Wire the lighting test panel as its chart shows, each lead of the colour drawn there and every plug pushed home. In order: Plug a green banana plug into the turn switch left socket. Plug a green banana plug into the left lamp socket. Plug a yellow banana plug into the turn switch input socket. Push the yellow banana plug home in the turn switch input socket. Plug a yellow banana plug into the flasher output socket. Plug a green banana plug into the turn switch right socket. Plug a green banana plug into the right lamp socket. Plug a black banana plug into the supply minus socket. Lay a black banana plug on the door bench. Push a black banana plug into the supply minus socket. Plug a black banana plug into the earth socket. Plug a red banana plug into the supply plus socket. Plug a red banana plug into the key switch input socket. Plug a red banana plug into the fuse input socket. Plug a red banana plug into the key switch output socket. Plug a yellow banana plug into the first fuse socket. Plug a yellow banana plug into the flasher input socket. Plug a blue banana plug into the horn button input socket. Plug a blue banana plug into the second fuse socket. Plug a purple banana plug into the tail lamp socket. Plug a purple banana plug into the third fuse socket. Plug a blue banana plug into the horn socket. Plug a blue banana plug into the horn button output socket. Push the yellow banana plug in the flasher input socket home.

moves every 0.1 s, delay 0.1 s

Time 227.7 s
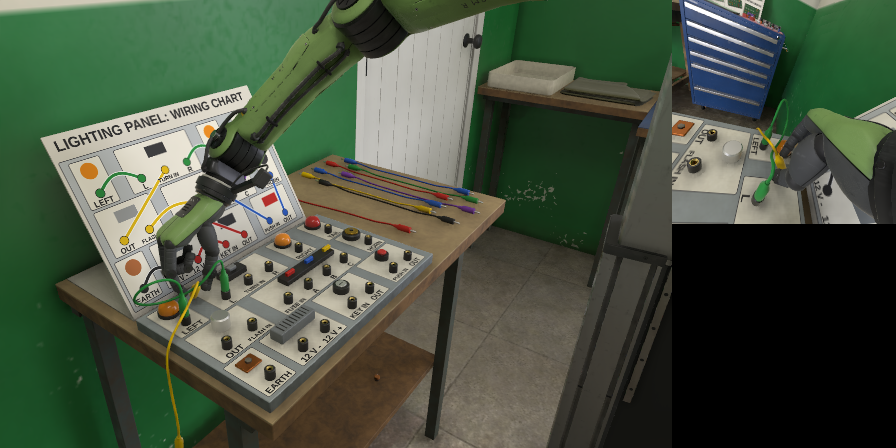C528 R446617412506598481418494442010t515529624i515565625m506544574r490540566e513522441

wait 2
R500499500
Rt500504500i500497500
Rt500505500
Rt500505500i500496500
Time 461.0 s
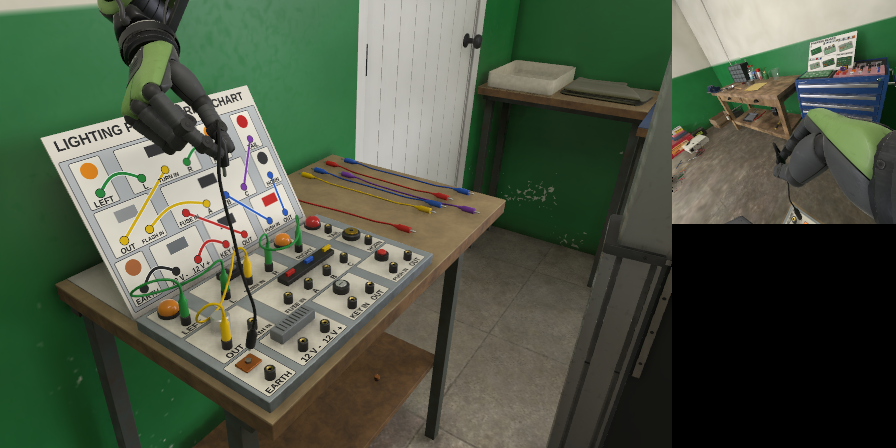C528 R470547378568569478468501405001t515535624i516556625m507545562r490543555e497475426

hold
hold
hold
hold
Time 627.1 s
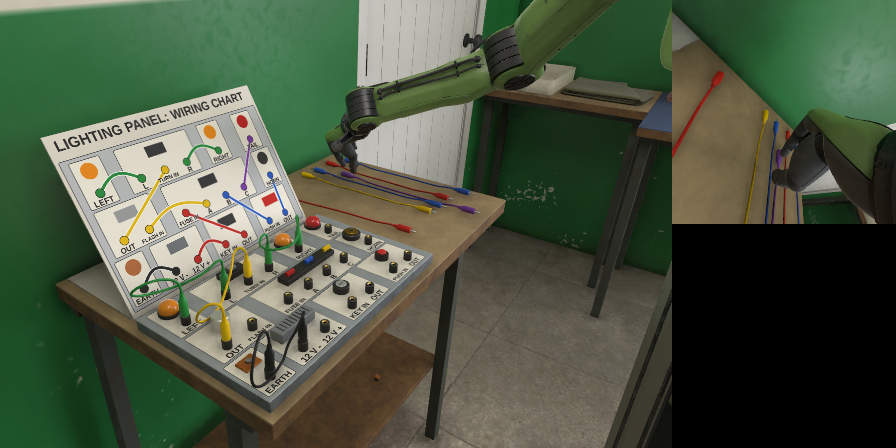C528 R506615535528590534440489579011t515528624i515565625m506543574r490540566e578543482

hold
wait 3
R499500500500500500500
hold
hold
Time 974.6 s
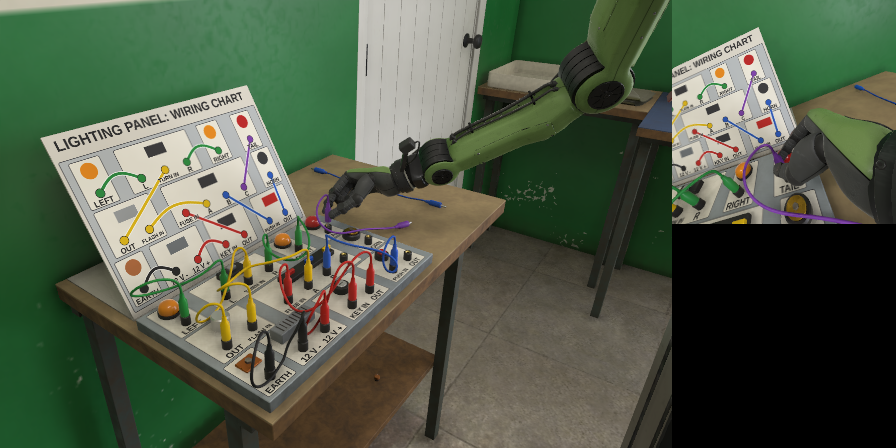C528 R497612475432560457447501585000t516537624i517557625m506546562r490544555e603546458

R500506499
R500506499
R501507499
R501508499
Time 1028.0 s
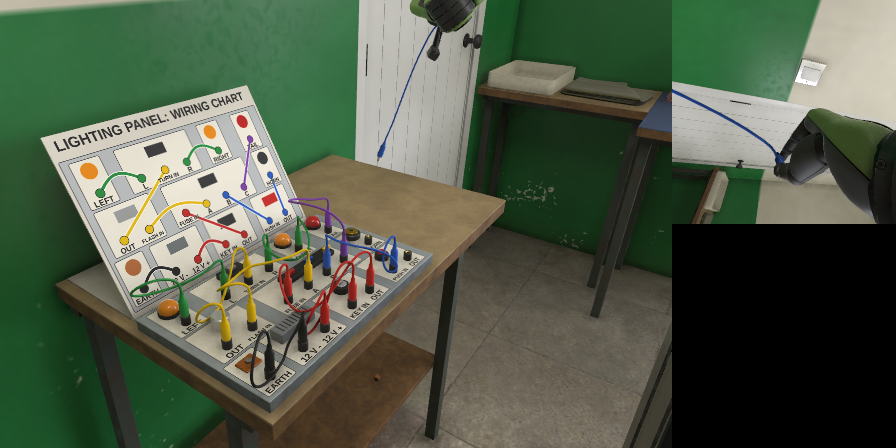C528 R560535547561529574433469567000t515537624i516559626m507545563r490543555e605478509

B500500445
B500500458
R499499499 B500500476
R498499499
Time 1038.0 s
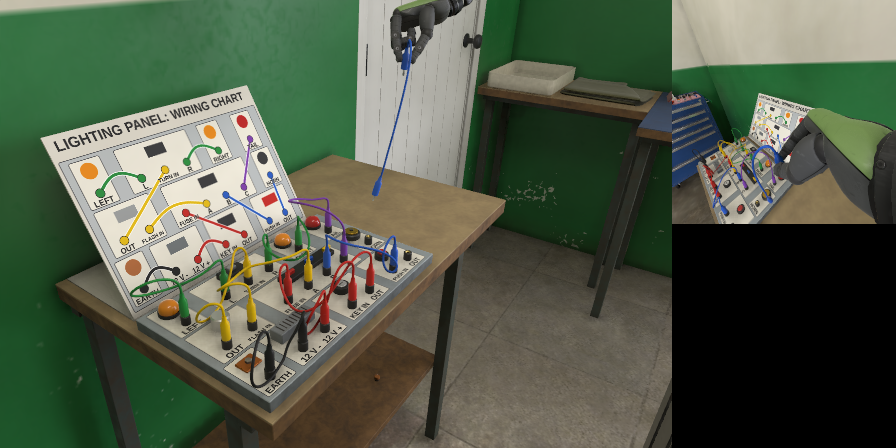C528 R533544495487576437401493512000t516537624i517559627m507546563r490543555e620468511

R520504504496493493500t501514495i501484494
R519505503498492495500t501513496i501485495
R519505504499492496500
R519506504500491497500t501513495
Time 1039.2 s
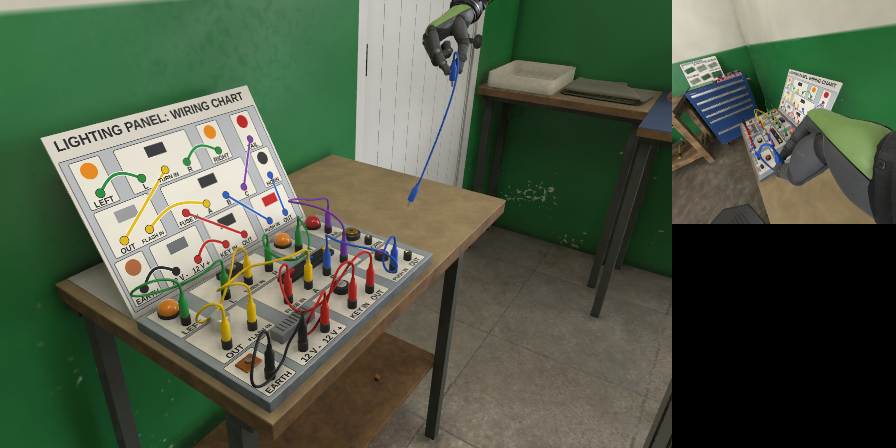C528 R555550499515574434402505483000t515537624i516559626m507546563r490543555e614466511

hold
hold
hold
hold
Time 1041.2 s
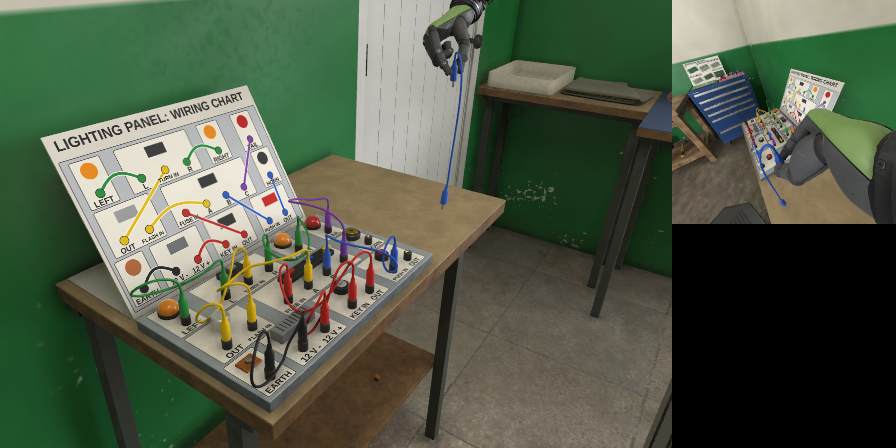C528 R555550499516574434402505482000t515537624i516559626m507546563r490543555e613466511

hold
hold
hold
hold
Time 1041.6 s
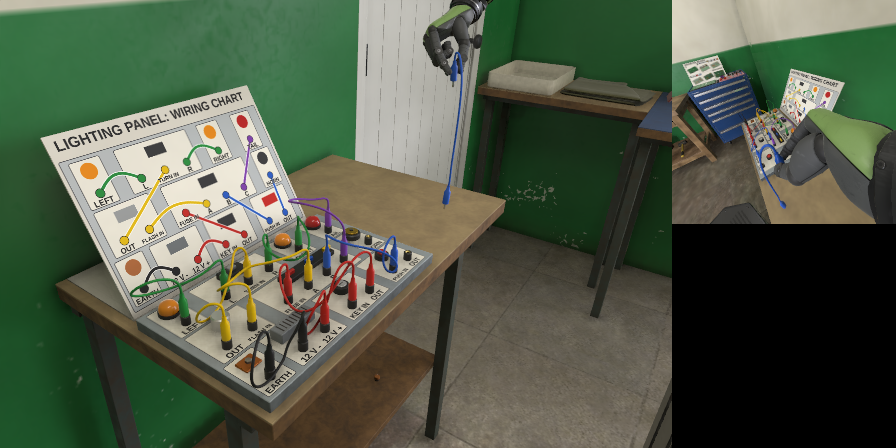C528 R555550499516574434402505482000t515537624i516559626m507546563r490543555e613466511

hold
hold
hold
hold
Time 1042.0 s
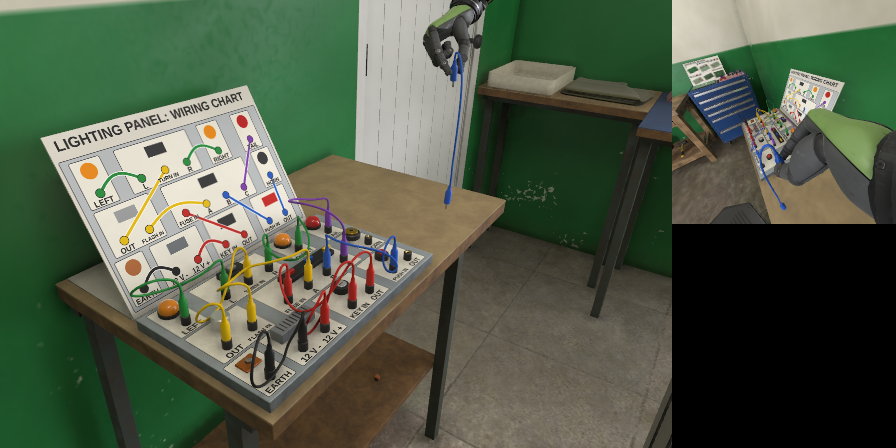C528 R555550499516574434402505482000t515537624i516559626m507546563r490543555e613466511

hold
hold
hold
hold
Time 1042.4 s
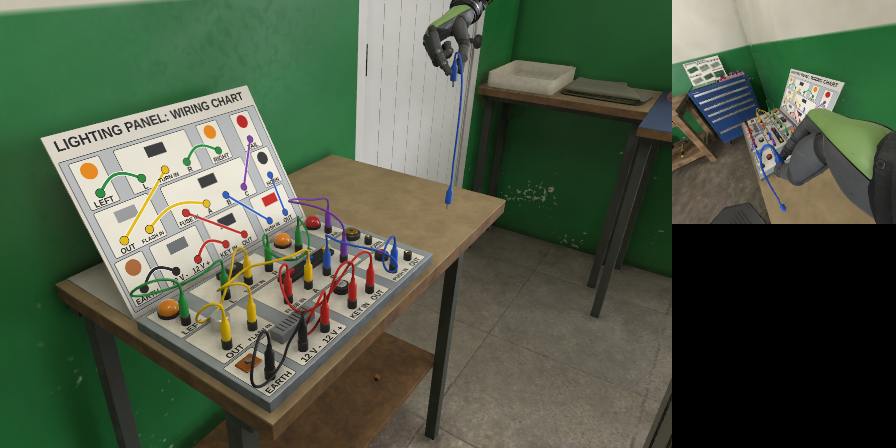C528 R555550499516574434402505482000t515537624i516559626m507546563r490543555e613466511

hold
hold
hold
hold
hold
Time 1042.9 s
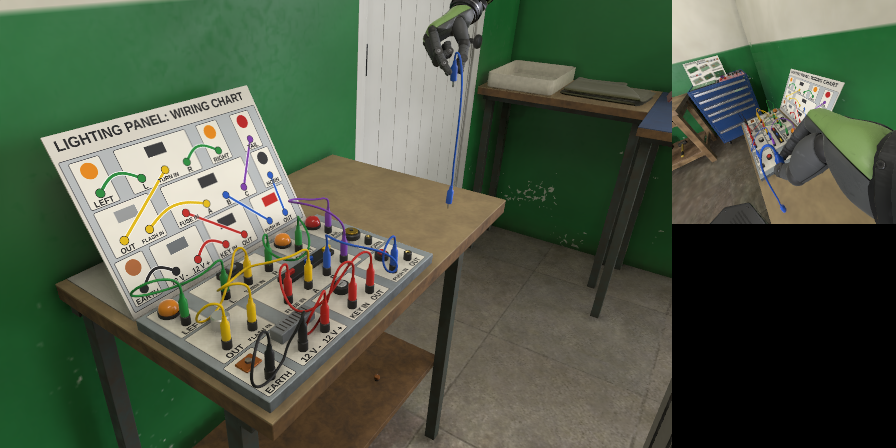C528 R555550499516574434402505482000t515537624i516559626m507546563r490543555e613466511

hold
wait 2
R501502499501500500500
R501504499501501500500
R501506499502502499500
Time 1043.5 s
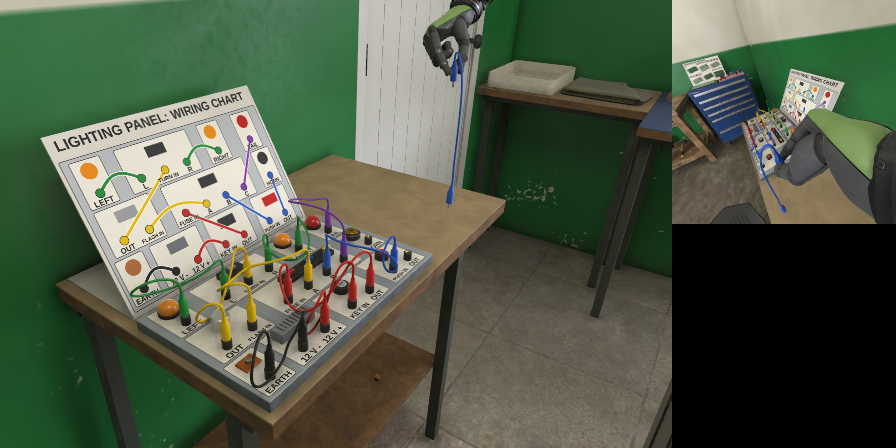C528 R555551499516574435402505482000t515537624i516559626m507546563r490543555e613466511

R502508499503502499500
R502509499503502499500
R502510500502503499500
R502509500502502499500
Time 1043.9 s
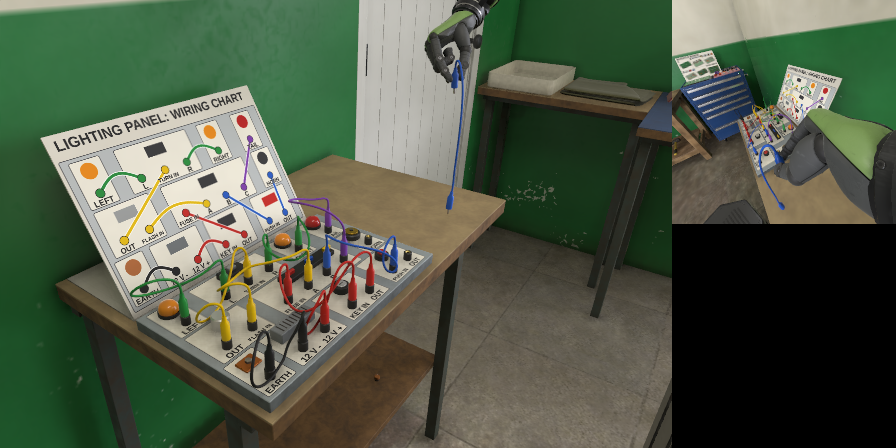C528 R556554499515576437401507485000t515537624i516559626m507546563r490543555e614466511

R503509500502502499500
R503510500503502498500
R503510500503502498500
R502509500503502499500
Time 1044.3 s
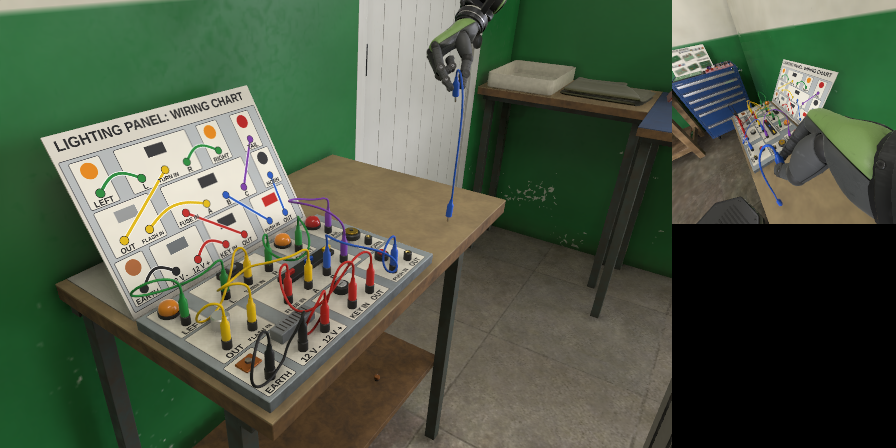C528 R557558499515578439401509488000t515537624i516559626m507546563r490543555e615467511

R502508499502503500500
R500507497499508502500
R497505494496512505500
R495505492495515507500
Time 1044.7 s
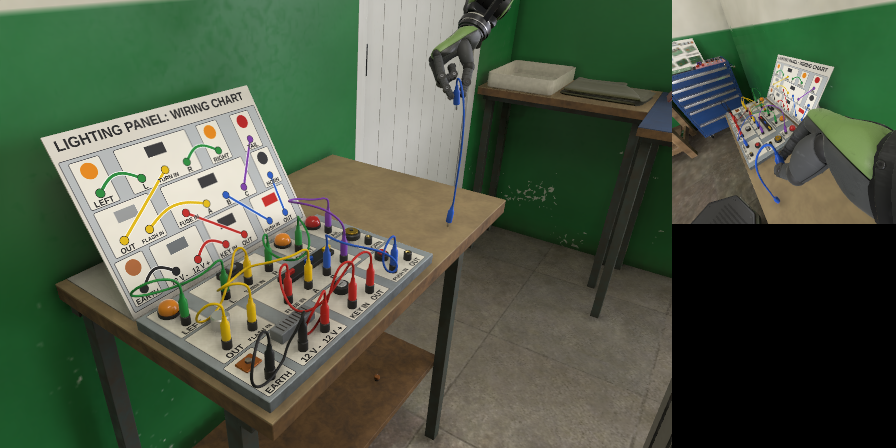C528 R557562499511579439401510495000t515537624i516559626m507546563r490543555e617469511

R494506491494516507500
R493507490494515507500
R492508489494515507500t501512496i503485494
R491510488494516506500
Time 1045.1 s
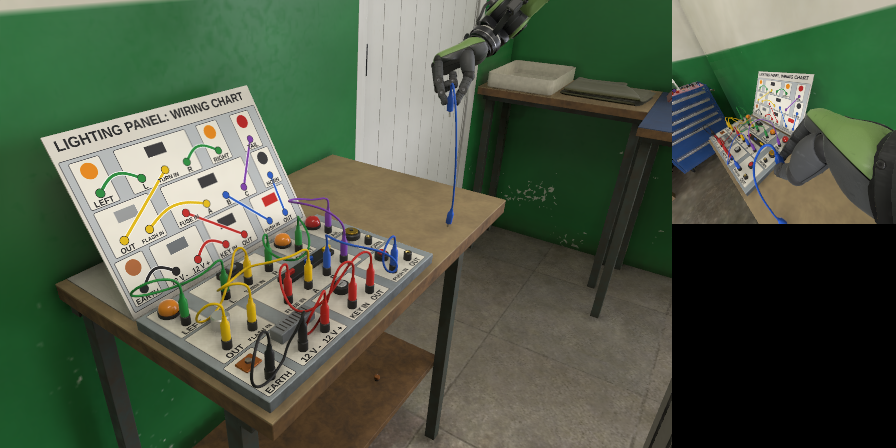C528 R554564495489573433401500516000t515537624i516559626m507546563r490543555e630479508

R490512487495517506500
R489513486496517505500
R489515484497517505500t501515495i502485495
R489516483498517504500t501513495i502486495
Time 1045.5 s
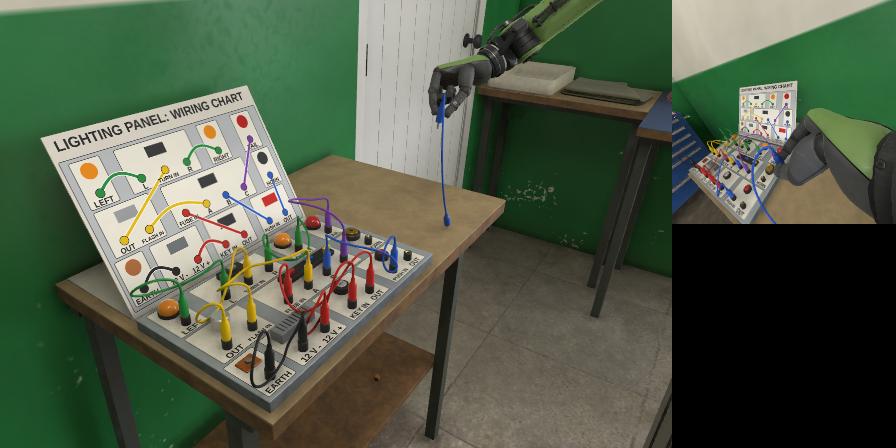C528 R549568491466566433408494540000t515537624i517558626m507546563r490543555e641493502

R488518483498517503500t501513496
R488519483499518502500t502514495i502484494
R487519482500518502500t502513496i501486495
R487519482500516501500t502514495i501484494
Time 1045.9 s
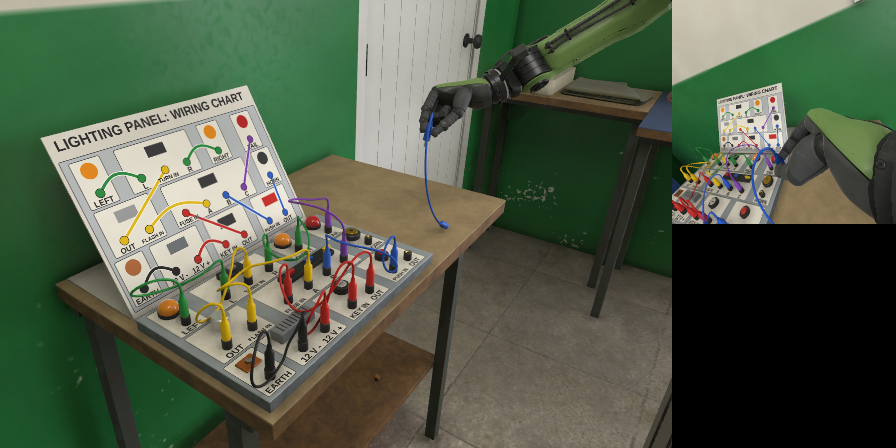C528 R543576484447562442422491562000t514537624i517558626m507546563r490543555e649511490

R486521483500515500500t502513496i502486495
R485521484500514499500t503515495i503485495
R484520484499512498500t502513496i502486496
R484520483499509498500i502486495
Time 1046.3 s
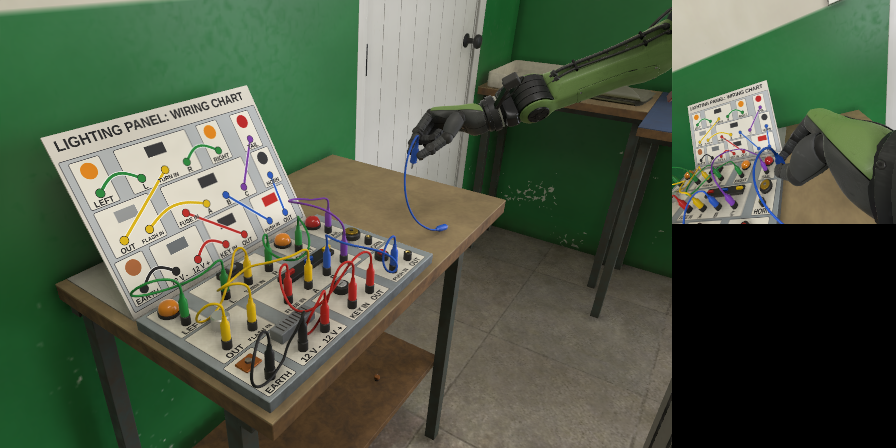C528 R536584478435562455438491578000t514537624i516558626m507546563r490543555e651529471

R484519483500507498500t502513496
R483518483500506498500
R483518484499504498500
R482518486500503499500
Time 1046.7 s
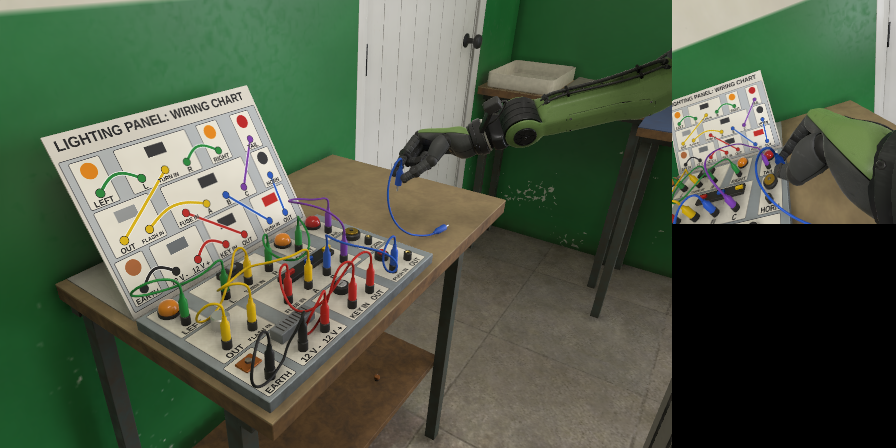C528 R529593471432563463447494585001t515536624i516558626m507546563r490543555e644541456

R482517488500502499500
R482515489500502499500
R484512490
R487509492
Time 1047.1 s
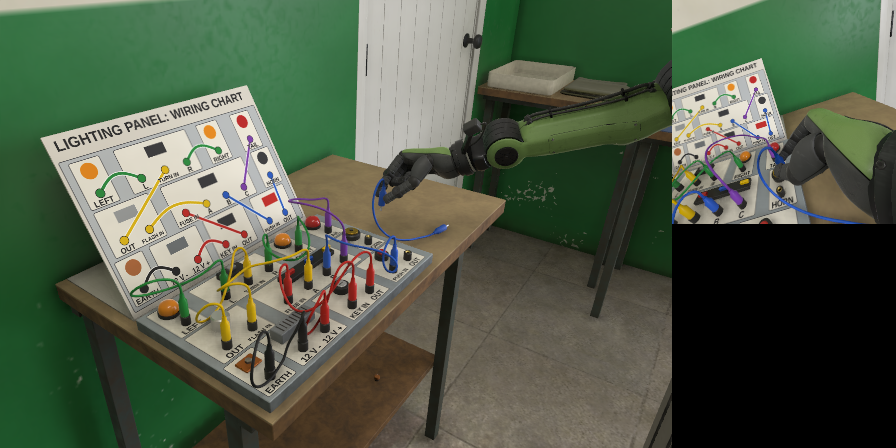C528 R521600466432564465451495587001t515536624i516558626m507546563r490543555e635548446

R489507493500500499500
R493505495
R496504498
hold
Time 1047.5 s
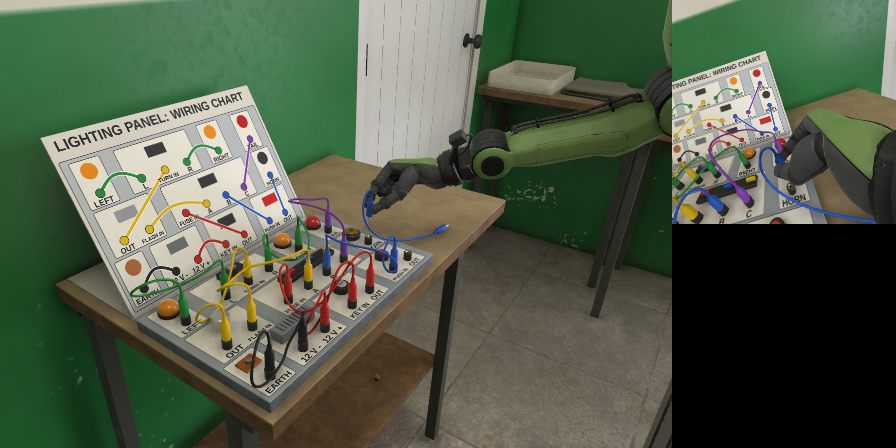C528 R516604463432565465451495587001t515536624i516558626m507546563r490543555e630551442

R500500500500500500500
hold
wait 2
R499502500499501500500t503514495i502487496
R499504500498501499500
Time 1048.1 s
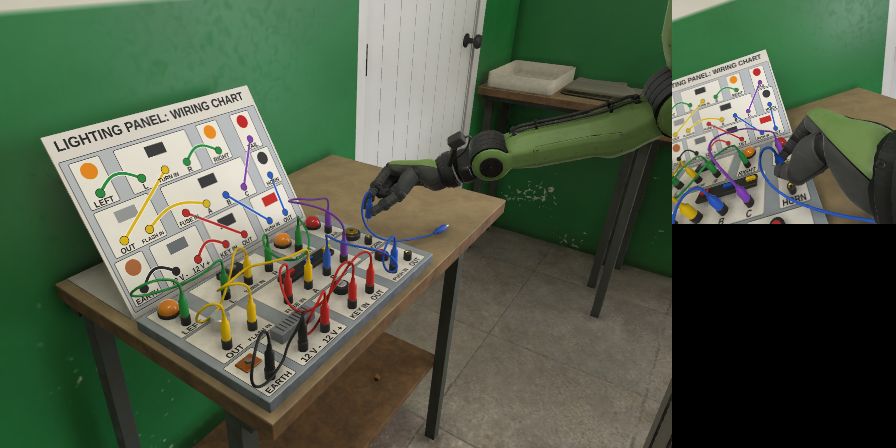C528 R516604463432565466451495587001t515536624i516558626m507546563r490543555e629551441

R500507500498502498500
R500508500497502498500
R500509500497502498500
R500509499497502498500
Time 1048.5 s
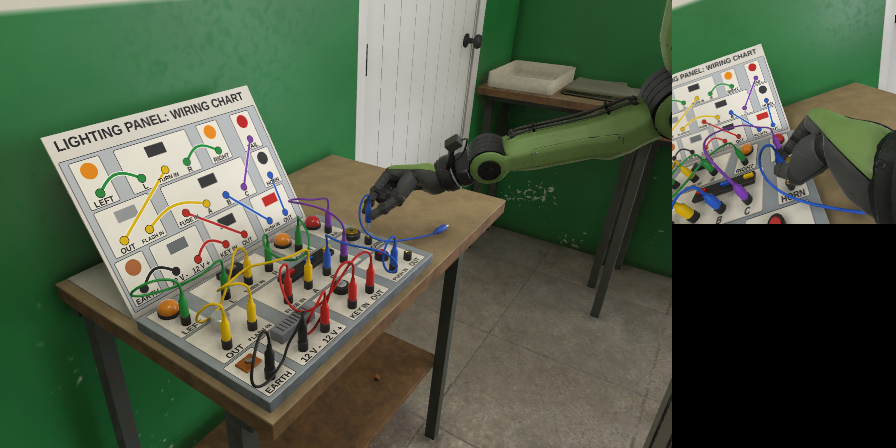C528 R516607463432565465453499588000t516537624i516559626m507546563r490543555e628551441

R500507499497502499500
R500504500
hold
R500501500500500499500
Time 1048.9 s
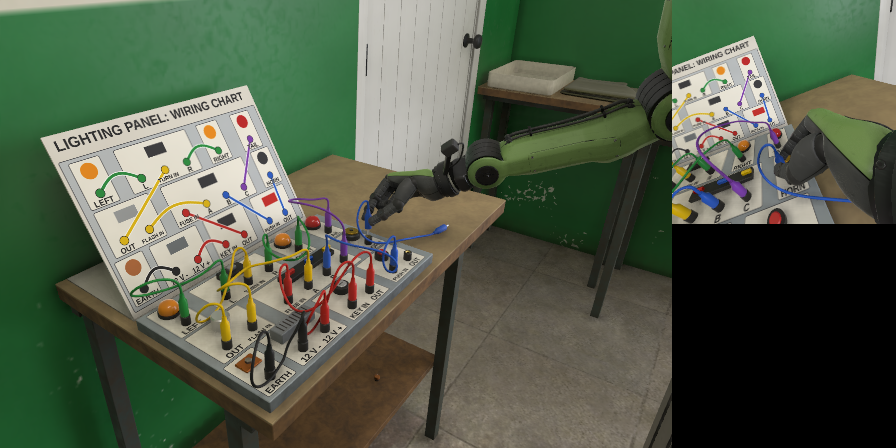C528 R516610463433565464455503589000t516537624i516559626m507546563r490543555e627552440

hold
R500500500
hold
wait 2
R501500501
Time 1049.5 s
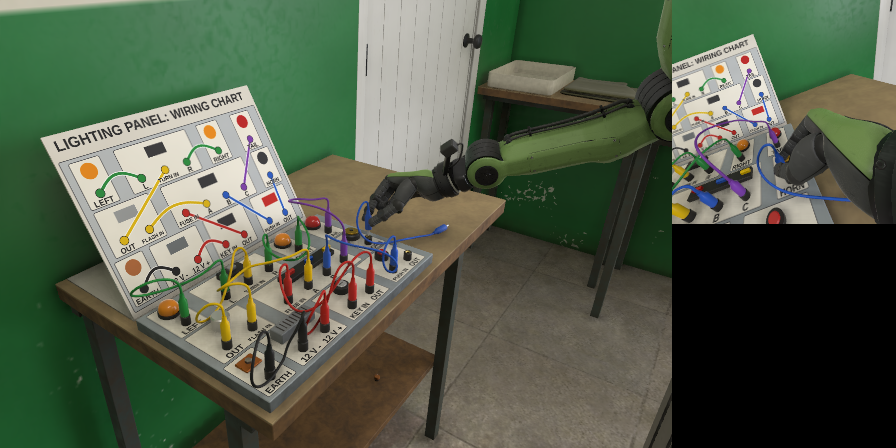C528 R516610463433565464456503590000t516537624i516559626m507546563r490543555e627552440

hold
hold
hold
R500500499501500501500
R500500499501499501500
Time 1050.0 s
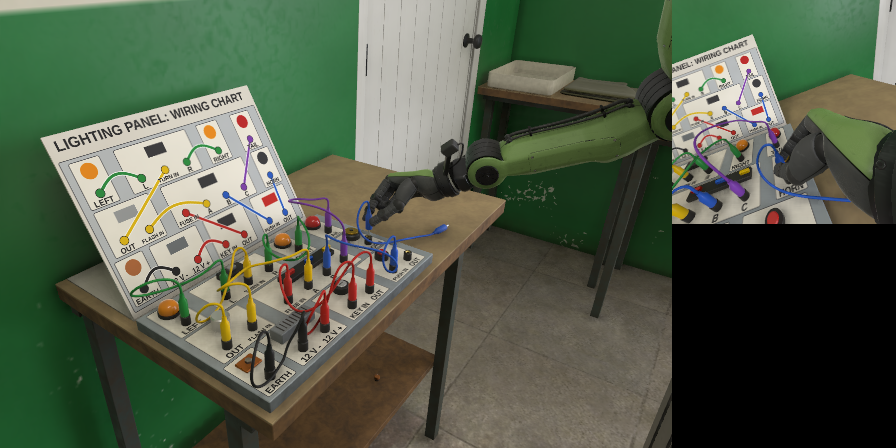C528 R516610463433565464456503589000t516537624i516559626m507546563r490543555e627551440

R500501499502498502500t501513496i503485495
R500502500503498502500
R500502500
R500503500
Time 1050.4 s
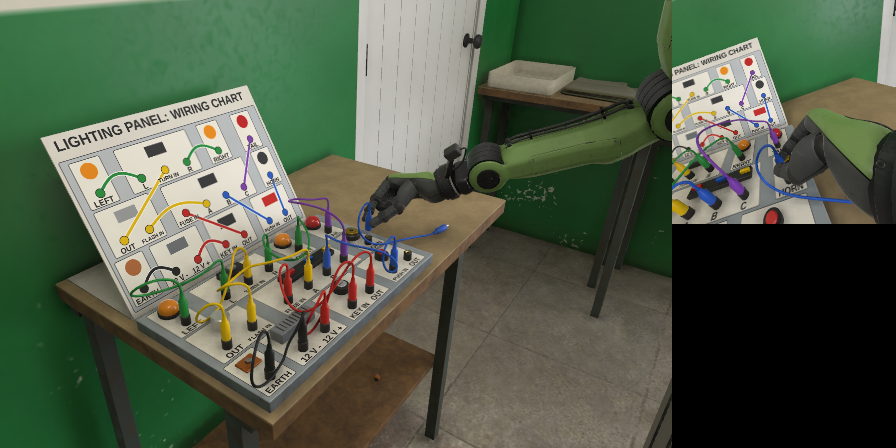C528 R516611463432565465453499588000t515537624i517559626m507546563r490543555e627552440

R500503500
R500503500
R500503500
hold
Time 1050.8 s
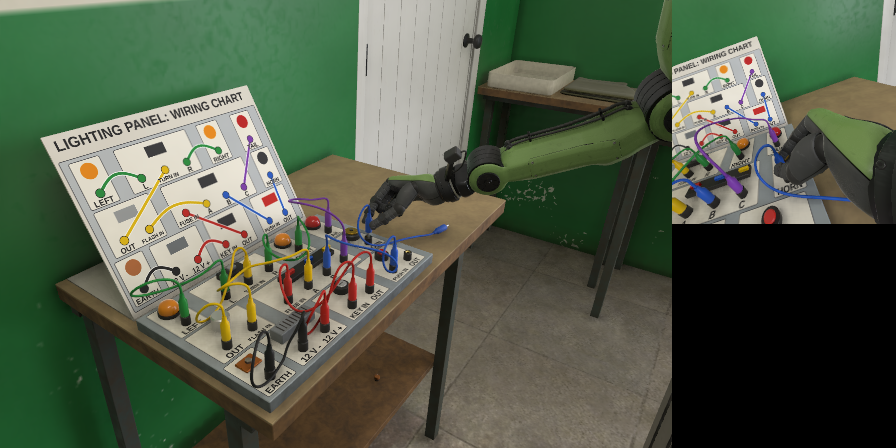C528 R516612463432565465453499588000t516537624i517559626m507546563r490543555e626552440

R500502500t501514495i501484494
Rt502517493i502481492
Rt502520492i503479491
Rt502523491i504477490
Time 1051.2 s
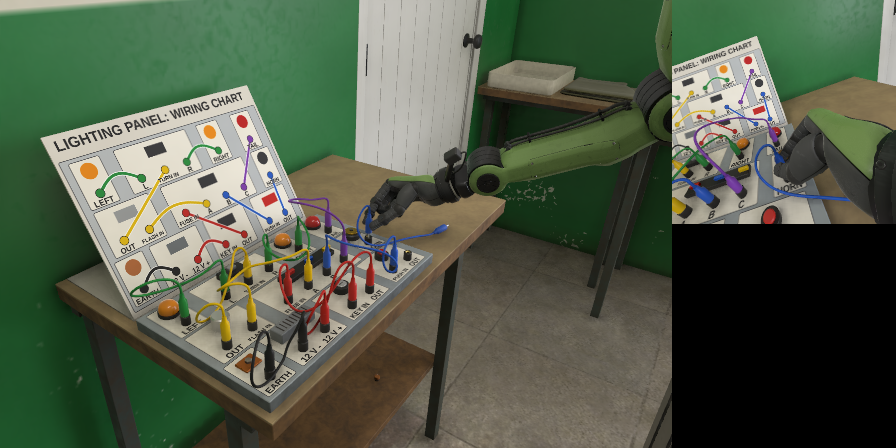C528 R516612463432564465453499588000t516537624i516558626m507546563r490543555e626552440

Rt503526488i505473487
R500502500t503528487i505472486
R500502500t503525489i503474488
R500504500t503526488i504472486
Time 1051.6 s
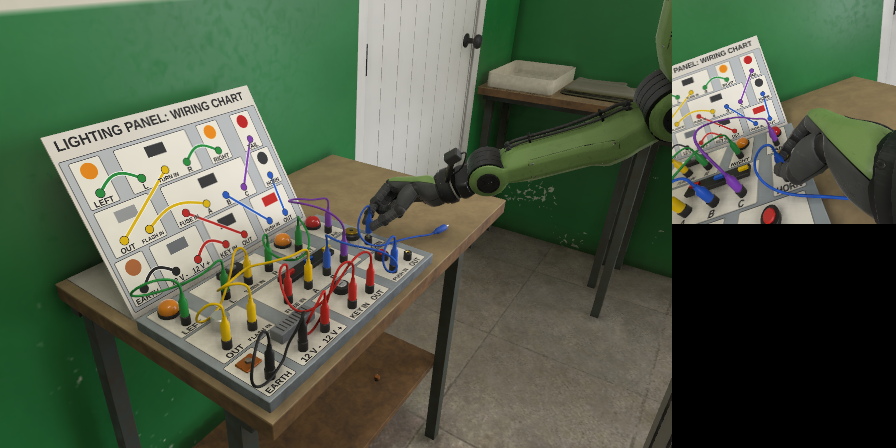C528 R516612463432565465453499588000t516538624i517558626m507546563r490543555e626552440

R500506500t503527488
R500506499
R501507498
R501508499
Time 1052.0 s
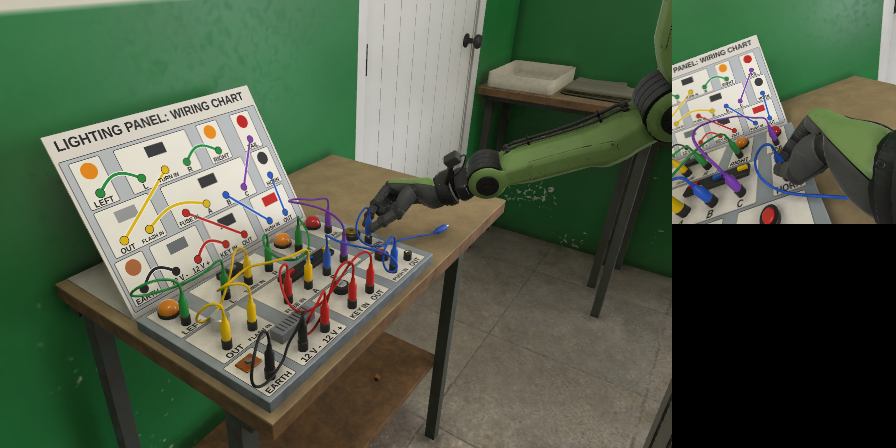C528 R516613463432564465453499588000t516538624i516558626m507546563r490543555e625552440

R501510499500500499500
R502510499
R501510499
hold
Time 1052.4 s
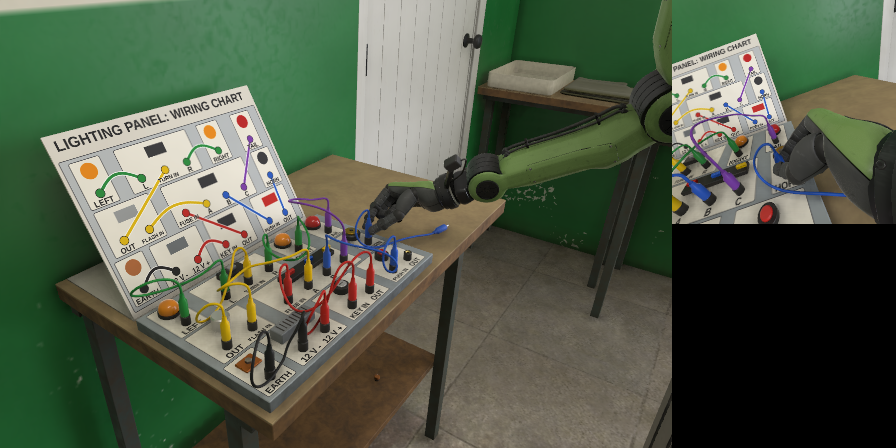C528 R516615463431564465453498588000t517537624i516558626m507546563r490543555e624552440

R502509499
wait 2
R501508499
R501507499t500527487i505473487
R501505499
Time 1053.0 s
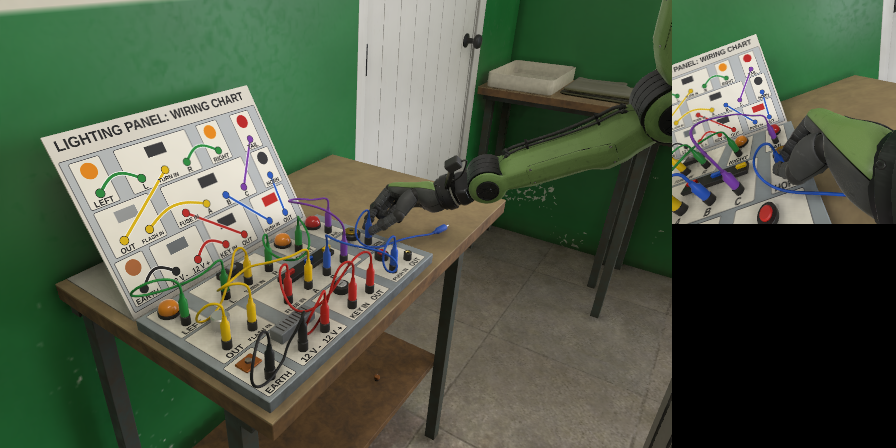C528 R516615463431564465453498588000t517537624i516558626m507546563r490543555e624552440

R501503499
R501502499
R502500499
R502499499
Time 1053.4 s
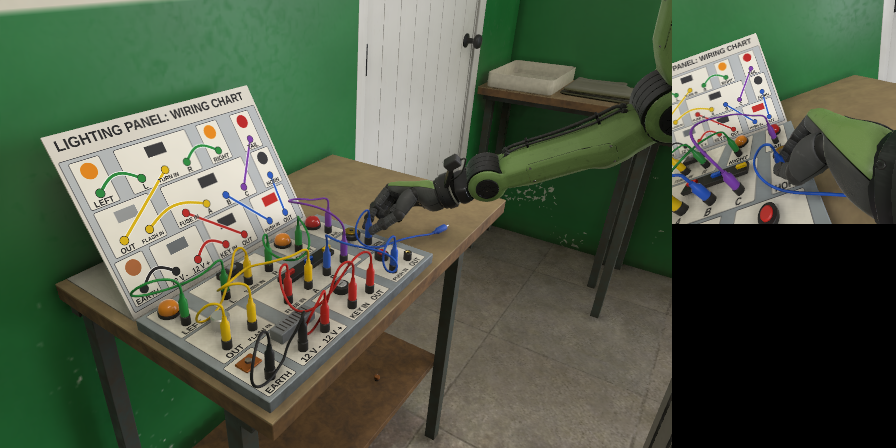C528 R516614463432564465453499588000t516537624i516558626m507546563r490543555e624552440

R501499499
hold
Rt502524489i505475489
Rt502526488i505473488
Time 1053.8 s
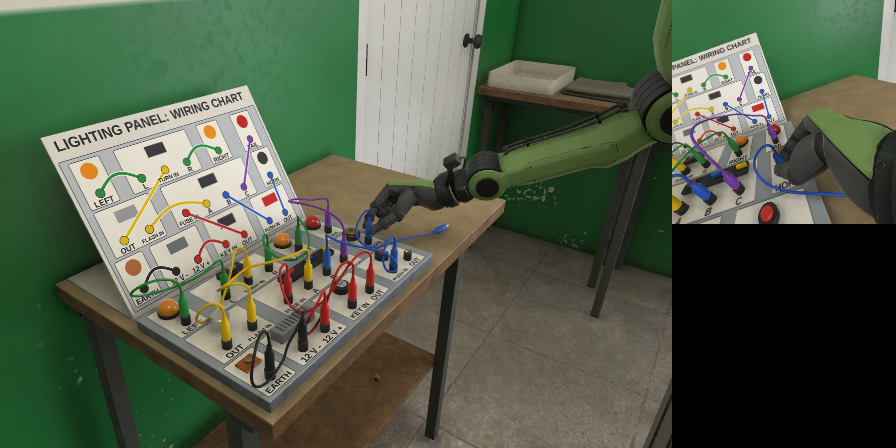C528 R516614463432565465453499588000t515537624i516558626m507546563r490543555e625552440

Rt502527487i505472487
Rt502521491i504478491
Rt500507498i501492498
Rt500499500i499500500
Rt500497500i499502499
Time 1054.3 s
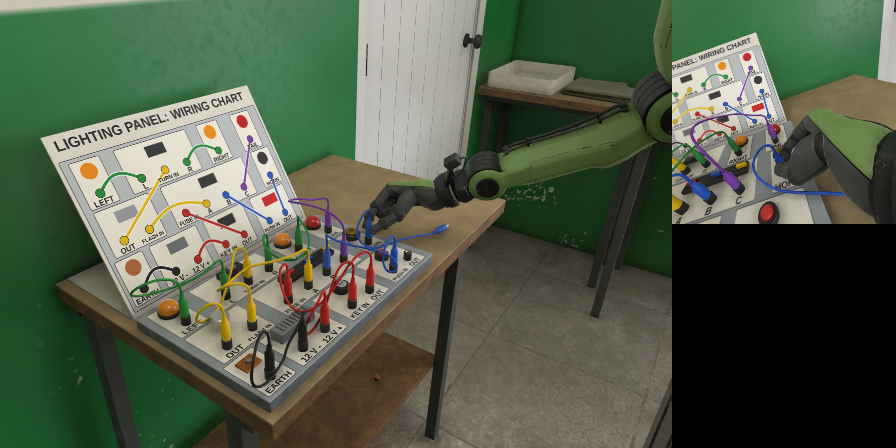C528 R516614463432565465453499588000t515537624i517559626m507546563r490543555e625552440

Rt500497500i499502499
Rt500496500i499503499
Rt500494500i499505499m500498504r500498504
Rm500499504r500499505
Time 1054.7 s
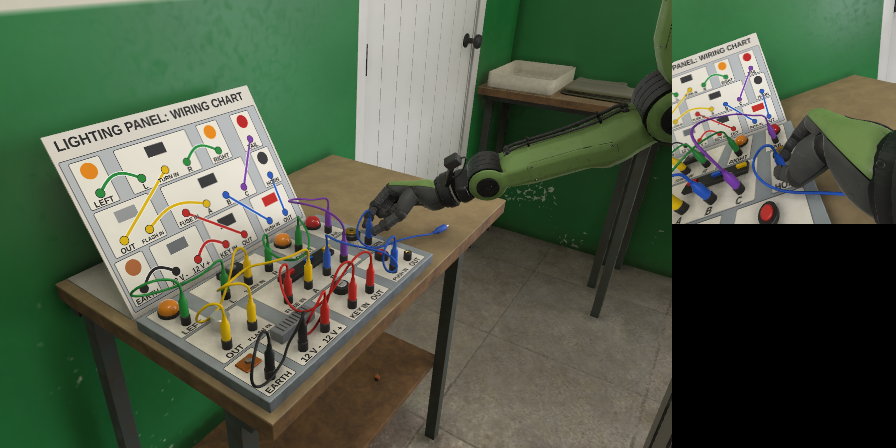C528 R516614463432565465453499588005t515534624i515562626m507546563r490543555e625552440

Ri500502500m499500505r500500507
Rm499500503r500499506
Rm500498505r500499505
Rt500499501m500498505
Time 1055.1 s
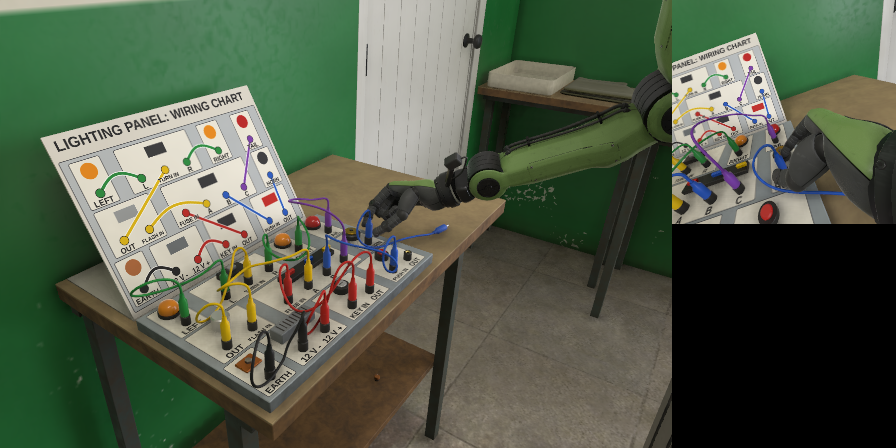C528 R516614463432565465453499588011t515529624i515566625m506544568r490542563e625552440

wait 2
Rm500501501
Rm500501501
R502498501501500501500m500501501
R503495503502499501500m500501501
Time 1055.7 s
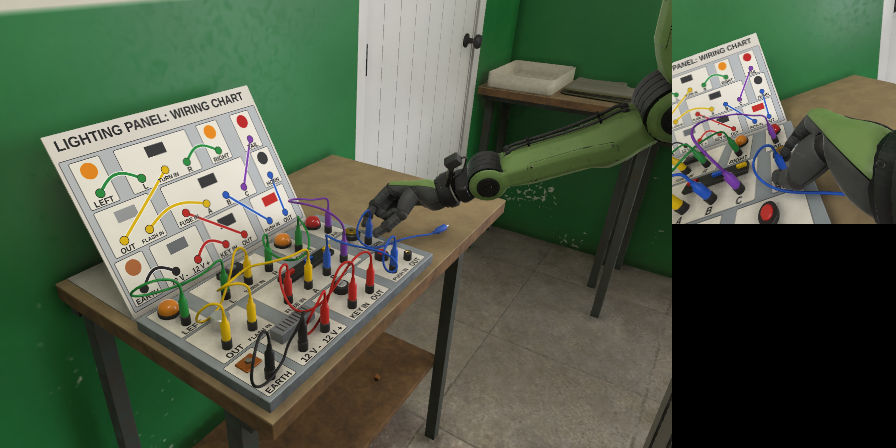C528 R516614463432565465453499588011t515528625i515566625m506543573r490541565e625552440

R506489505503498503500
R509482507504497505500
R513475507505496506500
R516470507506495505500
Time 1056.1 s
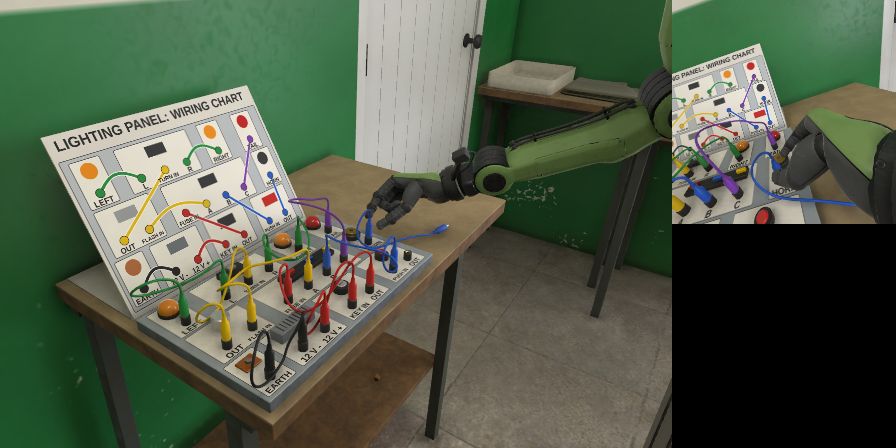C528 R519609465431563466451493587012t515528625i515566625m506544574r490541565e629551442

R520469507506494500500
R523470508507494494500
R527474507508495489500
R530480507508495485500
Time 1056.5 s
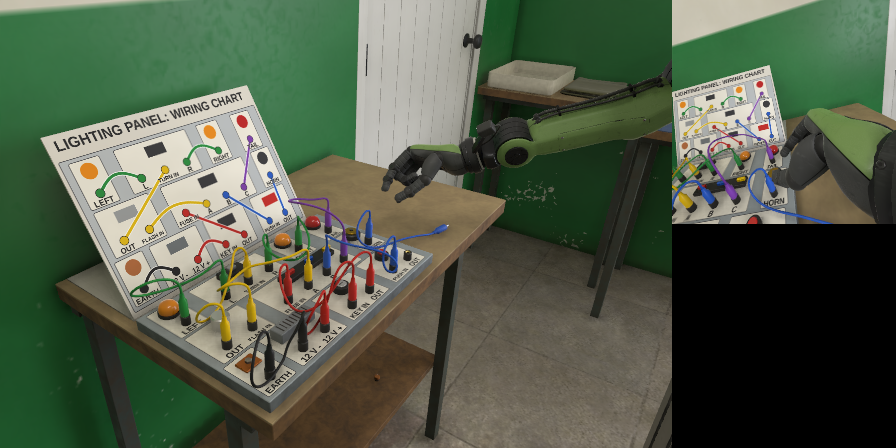C528 R527597468434567466444486581012t515528625i515566625m506544574r490541565e642544451

R531486507508496484500
R530490507507497484500
R531494506507498483500
R532497507507499483500
